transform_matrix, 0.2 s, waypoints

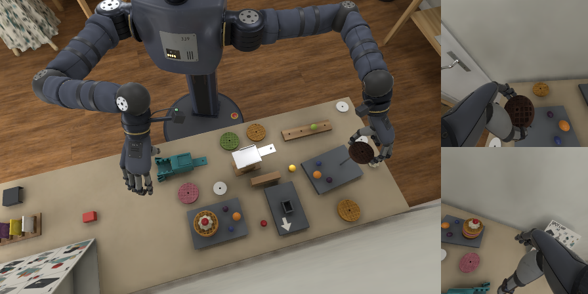R 567 9 261, 0 0 -100, 100 0 0, 96, tips 15 -12 123, 21 106 124, 4 106 125, -13 107 122, -28 104 102. L 393 635 169, 22 -16 -96, -62 -79 -1, 70, tips 15 -7 125, 24 -92 125, 6 -92 125, -10 -43 56, -22 -42 51. Camera 746 233 932, -37 -6 -92, -13 99 -2
right matrix: 0.000 1.000 -0.001 0.567 1.000 0.000 0.000 0.009 0.000 -0.001 -1.000 0.261; gripper: 0.096; thumb: 0.015 -0.012 0.123; index: 0.021 0.106 0.124; middle: 0.004 0.106 0.125; ring: -0.013 0.107 0.122; little: -0.028 0.104 0.102
left matrix: 0.754 -0.619 0.219 0.393 -0.597 -0.785 -0.163 0.635 0.273 -0.007 -0.962 0.169; gripper: 0.070; thumb: 0.015 -0.007 0.125; index: 0.024 -0.092 0.125; middle: 0.006 -0.092 0.125; ring: -0.010 -0.043 0.056; little: -0.022 -0.042 0.051

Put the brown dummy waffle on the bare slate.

right matrix: 0.000 1.000 -0.001 0.568 1.000 0.000 0.000 0.010 0.000 -0.001 -1.000 0.261
left matrix: 0.753 -0.622 0.215 0.386 -0.596 -0.783 -0.176 0.627 0.277 0.004 -0.961 0.155; gripper: 0.055; thumb: 0.016 -0.021 0.124; index: 0.023 -0.086 0.126; middle: 0.006 -0.083 0.125; ring: -0.010 -0.044 0.056
